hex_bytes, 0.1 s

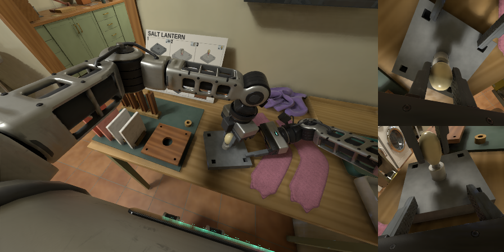R 215 425 245, -92 39 -4, -5 0 100, 80. L 145 382 241, 0 100 0, 32 0 -95, 32. Base. Head 14 52. Camera 469, 0 79 62, 100 0 0

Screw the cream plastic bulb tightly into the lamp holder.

80080080080080080045D7FA7FF8077FD803977B96800800800800800
